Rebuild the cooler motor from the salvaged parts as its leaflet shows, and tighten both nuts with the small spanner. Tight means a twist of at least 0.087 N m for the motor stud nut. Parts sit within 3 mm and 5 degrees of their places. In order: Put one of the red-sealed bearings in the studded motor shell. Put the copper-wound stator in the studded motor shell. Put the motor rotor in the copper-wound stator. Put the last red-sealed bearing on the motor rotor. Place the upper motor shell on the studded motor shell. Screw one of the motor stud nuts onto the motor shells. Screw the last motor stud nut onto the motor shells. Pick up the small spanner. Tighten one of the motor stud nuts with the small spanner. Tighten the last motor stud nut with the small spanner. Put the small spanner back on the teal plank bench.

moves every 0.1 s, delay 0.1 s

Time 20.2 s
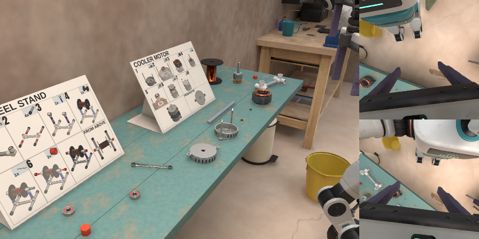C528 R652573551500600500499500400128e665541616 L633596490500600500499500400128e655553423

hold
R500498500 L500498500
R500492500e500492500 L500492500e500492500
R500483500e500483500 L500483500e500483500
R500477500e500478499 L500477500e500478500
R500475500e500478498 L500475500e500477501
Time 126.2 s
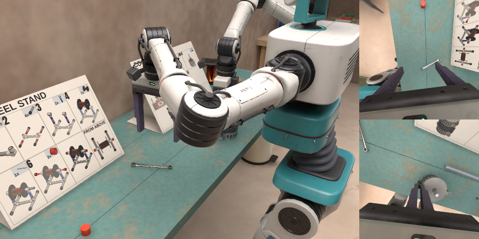C528 R540637510500600500548500588009e573533566 L486617446500600500411500547108e510568378

R500501500500552500500
R500501500500547500500
R500501500500534500500
R500500500501515500500
R500500500501503500500
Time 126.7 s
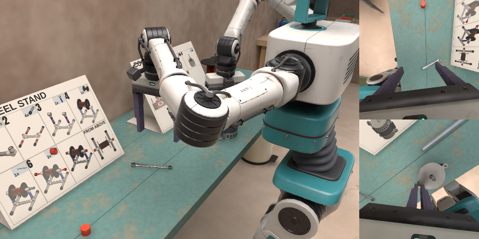C528 R540637510500600500598500518009e575525559 L486617446500600500411500547108e510568378

hold
hold
R500500500500500500506
hold
hold
hold
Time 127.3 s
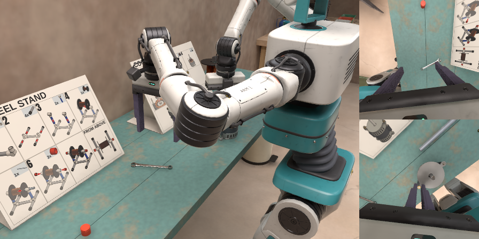C528 R540637510500600501599500515015e575525558 L486617446500600500411500547108e510568378

R500500500500490500500
R500500500499474500500
R500501500499459500500
R499500500500450500500
R500500500500446500500
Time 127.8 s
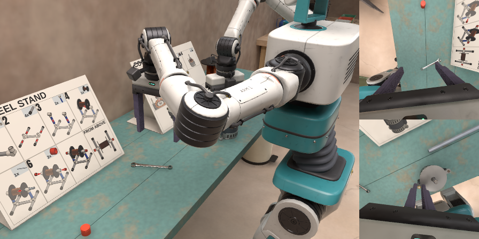C528 R540637510500600500587500549015e574528562 L486617446500600500411500547108e510568378

R500500500500445500500
R500500500500445501500
R500500500500445501500
R500500500500445500500e498512508
R500501500500445500500
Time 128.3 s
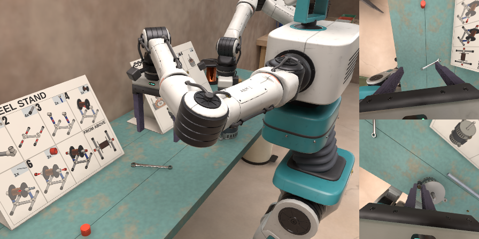C528 R540637510500600500503500600015e573537570 L486617446500600500411500547108e510568378

R500501500500445500500
R500500500500445500500
R500500500500445500500
R500500500500445500500
R500500500500444500500e499508503
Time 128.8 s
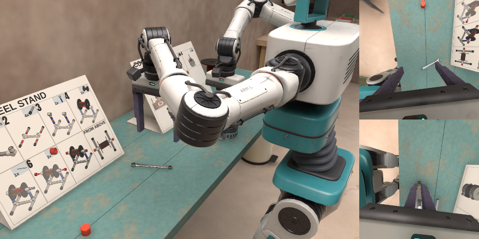C528 R540637510500600500415500552015e572544573 L486617446500600500411500547108e510568378

R500500500500444500500
R500500500500445501500
R500500500500445501500
R500500500500445500500
R500500500501445500500
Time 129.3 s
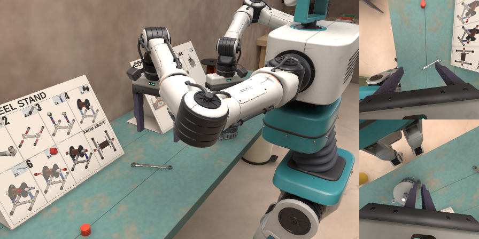C528 R540637510499600499412499452015e571550576 L486617446500600500411500547108e510568378

R500500500501445500500e499505501
R500501500500445500500
R500500500500444500500
R500500500500444500500
R500500500500448500500e499504500
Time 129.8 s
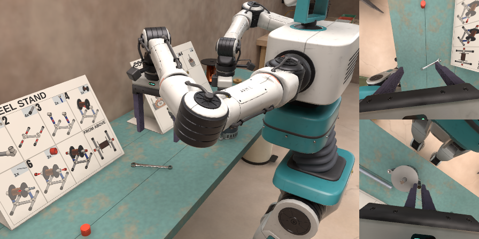C528 R540637510500600499497499400015e571555577 L486617446500600500411500547108e510569378

R500500500500454501500
R500500500501467501500
R500500500501484500500
hold
hold
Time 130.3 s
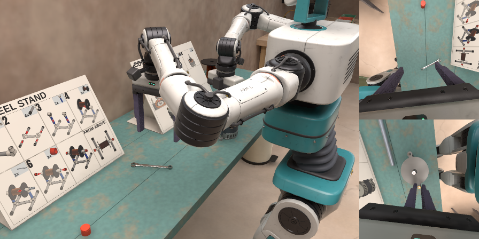C528 R540637510500600500563500422015e570556577 L486617446500600500411500547108e510568378

R500500500500501500493
hold
hold
hold
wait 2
R500500500500503500500
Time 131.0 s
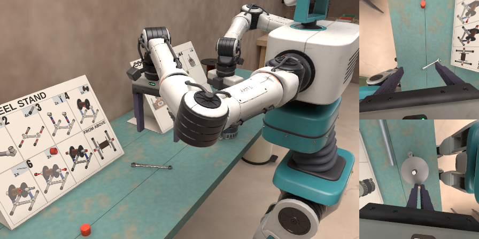C528 R540637510500600500563500422009e570556577 L486617446500600500411500547108e510568378

R500500500500517500500
R500500500500534500500
R500500500500546500500
R500500500500552500500
R500500500500555500500e501491498
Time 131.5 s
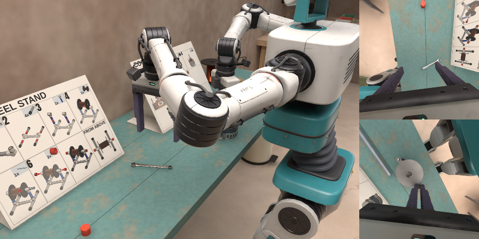C528 R540637510500600500523500403009e570555577 L486617446500600500411500547108e510568378

R500500500499555500500
R500500500500555500500
R500500500500555500500
R500500500500556500500e501490497
R500500500499556500500
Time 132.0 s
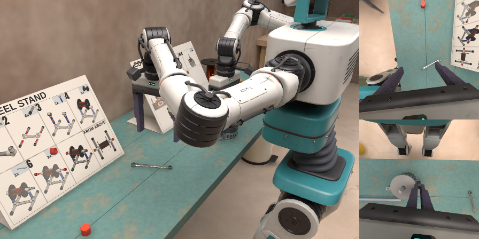C528 R540637510500600500428500431009e571551576 L486617446500600500411500547108e510568378

R500501500500555500500
R500501500500555500500e501489496
R500501500500555500500
R500501500500555500500
R500501500500555500500
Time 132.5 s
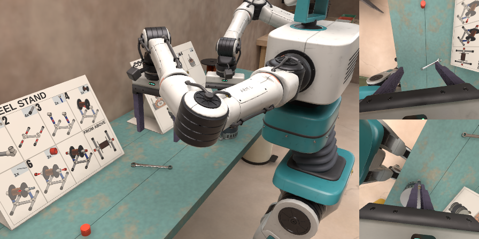C528 R540637510500600500404500528009e571546574 L486617446500600500411500547108e510568378

R500501500500556500500e502487494
R500501500500556500500
R500501500500555500500
R500501500500555500500
R500501500500555500500e502485490
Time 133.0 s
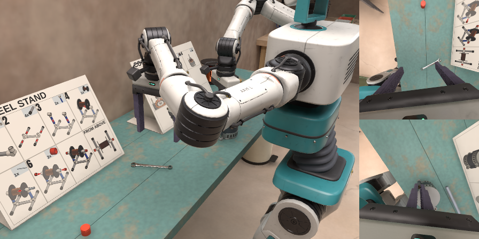C528 R540637510500600500477500597009e572539571 L486617446500600500411500547108e510568378

R500501500500555500500
R500501500500555500500
R500501500500555500500
R500501500500554500500
R500501500500550500500
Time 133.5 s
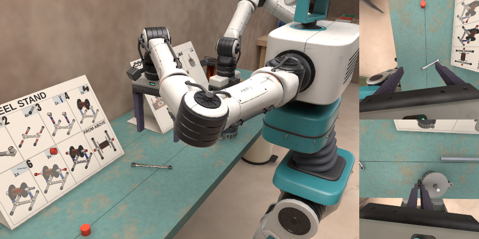C528 R540637510500600500573500569009e574531565 L486617446500600500411500547108e510568378

R500501500500542500500
R500501500500524500500
R500501500500508500500
hold
hold
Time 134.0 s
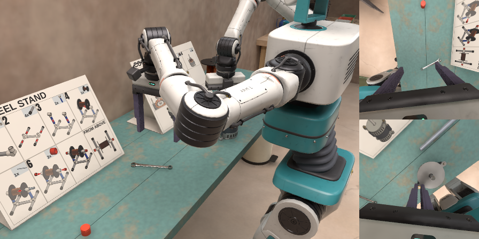C528 R540637510500600500599500515009e575526561 L486617446500600500411500547108e510568378

R500501500500499500506
hold
hold
hold
R500499500500490500500
R500499500501473499500
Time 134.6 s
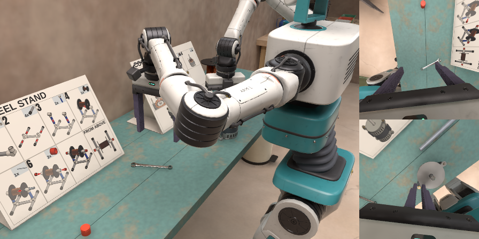C528 R540638510500600500599500515015e575527561 L486617446500600500411500547108e510568378

R500500500501459499500
R499500500500450500500e497512511
R499500500499446500500
R500500500500445500500
R500500500500445500500
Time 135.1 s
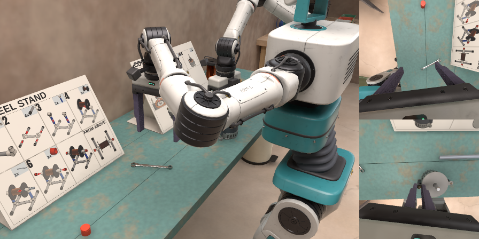C528 R540637510501600500561500580015e573533566 L486617446500600500411500547108e510568378

R500500500500445500500
R500500500500445500500
R500500500499445500500
R500500500499445500500
R500500500500445500500e499509505
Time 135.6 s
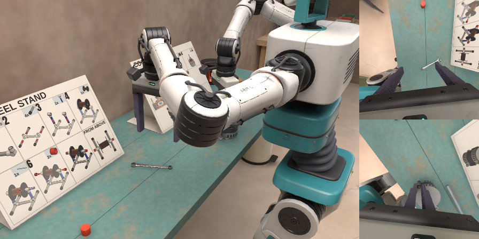C528 R540637510500600500462500592015e572541571 L486617446500600500411500547108e510568378

R500500500500445500500
R500500500500445500500
R500500500500444500500
R501500500500444500500
R500500500500445500500
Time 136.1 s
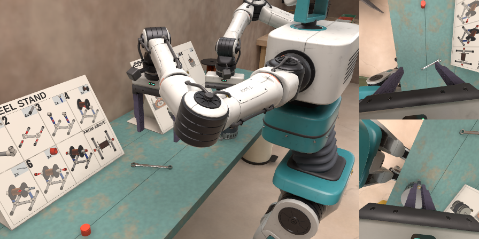C528 R540637510500600500401500513015e571547574 L486617446500600500411500547108e510568378

R500500500500445500500e499507502
R500500500500445500500
R500500500500445500500
R500500500500445500500
R500500500500445500500
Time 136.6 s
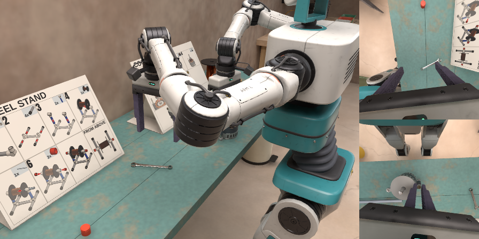C528 R540637510500600500448500415015e571554577 L486617446500600500411500547108e510568378

R500500500500444500500e499505500
R500500500500444500500
R500500500500448500500
R500500500501454500500
R500500500501467500500
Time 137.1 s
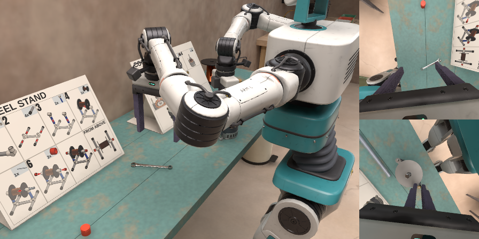C528 R540637510500600500537499407015e570556577 L486617446500600500411500547108e510568378

R500500499500484500500
R500500500
hold
hold
R500500500500501500493
hold
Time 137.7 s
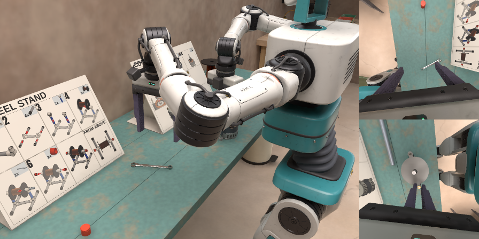C528 R540637510500600500563500422015e570557577 L486617446500600500411500547108e510568378

hold
hold
hold
hold
R500500500500509500500
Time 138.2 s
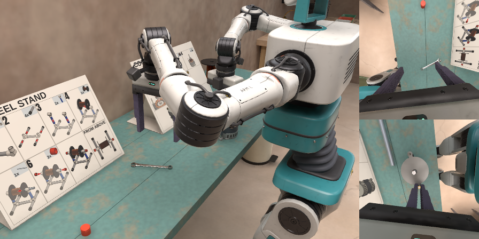C528 R540637510500600500563500422009e570557577 L486617446500600500411500547108e510568378

R500500500500526500500
R500500500500541500500e500493497
R500500500500549500500
R500500500500553500500
R500500500500555500500
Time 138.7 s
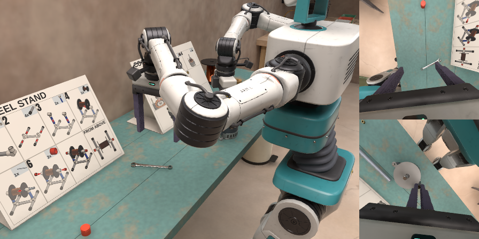C528 R540637510500600500503500400009e570555577 L486617446500600500411500547108e510569378

R500501500500556500500
R500501500500556500500e500490496
R500501500500555500500
R500501500500555500500
R500501500500555500500
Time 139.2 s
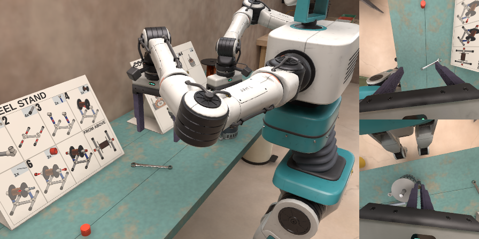C528 R540637510500600500415500448009e571551576 L486617446500600500411500547108e510568378

R500501500500555500500
R500501500500555500500e501489495
R500501500500556500500
R500501500500556500500
R500501500500555500500
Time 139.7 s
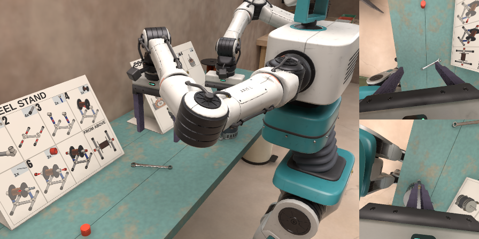C528 R540637510500600500412500548009e571546574 L486617446500600500411500547108e510569378

R500501500500555500500
R500501500500555500500e502485492
R500501500500555500500
R500501500501555500500
R500501500501555500500
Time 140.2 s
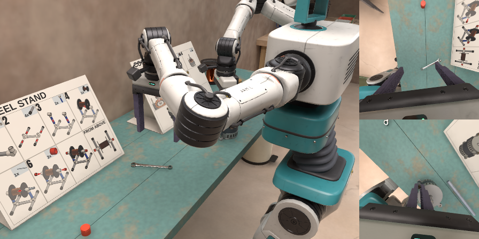C528 R540637510500600500497500600009e572539571 L486617446500600500411500547108e510569378

R500501500500556500500
R500501500500556500500
R500501500500555500500
R500501500500552500500
R500501500501546500500
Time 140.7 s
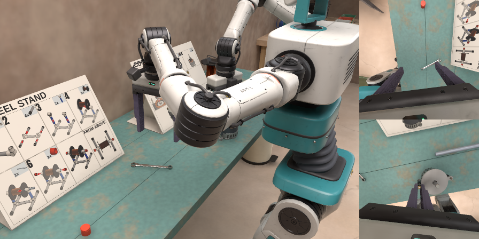C528 R540637510500600500585500552009e573532566 L486617446500600500411500547108e510569378

R500501500501533500500
R500501500500515500500
R500501500500504500500
hold
hold
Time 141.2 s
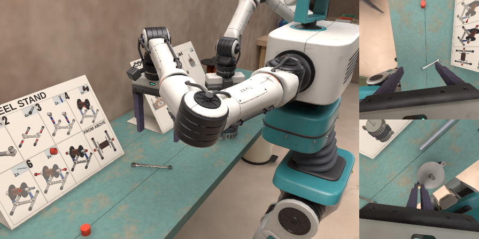C528 R540637510500600500599500515009e574528562 L486617446500600500411500547108e510569378

R500500500500499500511
hold
hold
hold
hold
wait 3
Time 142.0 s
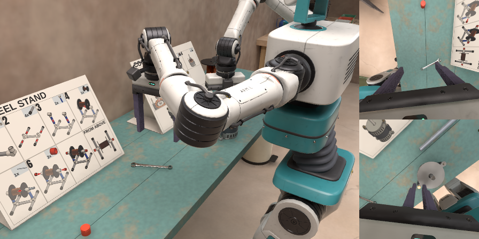C528 R540637510500600500599500515020e574528562 L486617446500600500411500547108e510569378

R501488502500499500505
R504477507500495500500
R514474522500482500500
R524476537500468500500
R529476545500462500497
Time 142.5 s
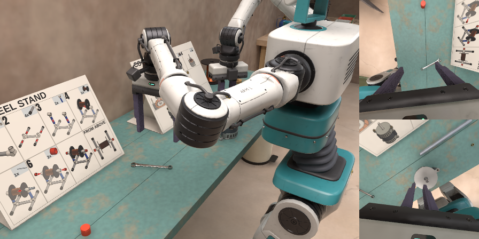C528 R544628516500600500594500534025e580525568 L486617446500600500411500547108e510569378

R531478547500461499500e549503548
R531483547500460499500e550509544
R530489546501459499507
R529501545501460499500
R528512543501460499500
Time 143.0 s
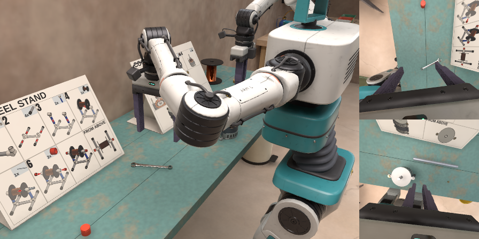C528 R560619542499600500545501589022e607529593 L486617446500600500411500547108e510568378

R527525541501460499500
R526534540501460500500e540533520
R525539539501460500500e541533516
R525540538501460500500e541534511
R524539537501461499500e541534508
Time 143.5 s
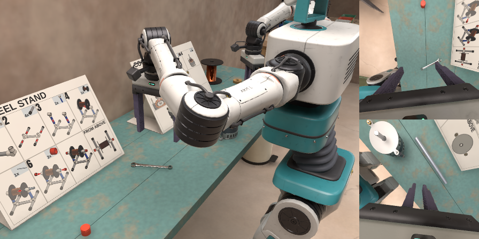C528 R574635564499600499472500596022e631546607 L486617446500600500411500547108e510568378

R523536535501464500500e538535502
R518529528501472500500e532527500
R512520518501481500500e521518499
R506510509501490500500
hold
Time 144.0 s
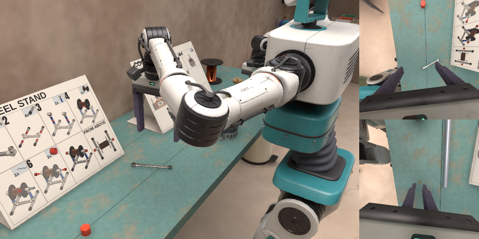C528 R584651578500600500428500569022e649562608 L486617446500600500411500547108e510568378

hold
hold
hold
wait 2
R498502499500491500500
R496505499500482499500
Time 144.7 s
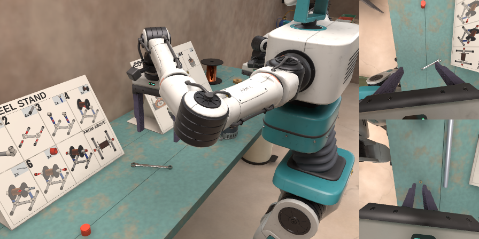C528 R584651578500600500427500568022e650563608 L486617446500600500411500547108e510568378

R496508499500476499500
R496508498500474500500
R496508498500476500500
R496507498500480500500
R498509499499488500500
